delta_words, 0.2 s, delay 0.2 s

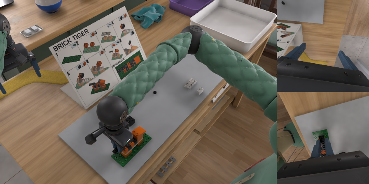R -84 752 426, 0 100 1, -74 0 67, 15. L -402 563 570, 0 100 0, -76 0 -64, 110. Camera 829, -1 74 67, 100 2 0

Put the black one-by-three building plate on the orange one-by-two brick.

R down 3 near 1 ccw 1 close 8 L right 0 tipaway 0
